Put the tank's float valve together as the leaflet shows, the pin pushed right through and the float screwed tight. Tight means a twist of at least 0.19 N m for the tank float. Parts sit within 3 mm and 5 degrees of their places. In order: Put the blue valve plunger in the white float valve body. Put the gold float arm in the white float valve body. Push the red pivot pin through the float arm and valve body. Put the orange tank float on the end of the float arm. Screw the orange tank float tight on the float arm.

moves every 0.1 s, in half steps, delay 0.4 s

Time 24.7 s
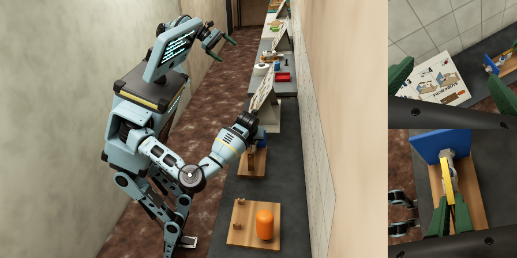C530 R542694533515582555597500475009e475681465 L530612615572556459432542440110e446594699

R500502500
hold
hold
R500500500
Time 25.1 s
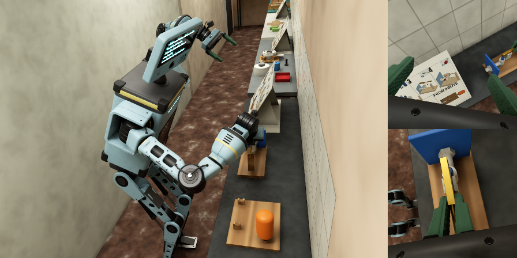C530 R542695533515582555597500475009e475681465 L530612615572556459432542440110e446594699

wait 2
R500508500
R500516500
R500518500
R501514502
hold
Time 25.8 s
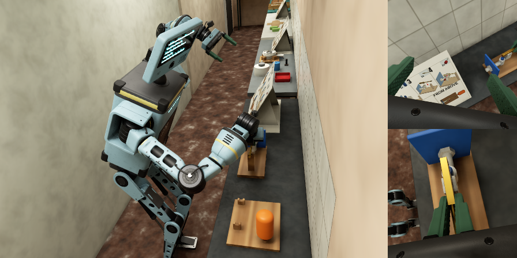C530 R542695533515582555597500475009e475682465 L530612615572556459432542440110e446594699

hold
hold
R500500500500500500521
hold
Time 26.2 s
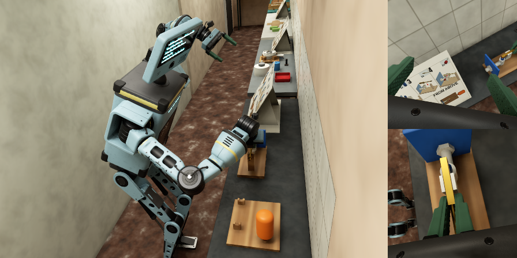C530 R542699533515582555597500475009e474683465 L530612615572556459432542440110e446594699

hold
hold
hold
hold
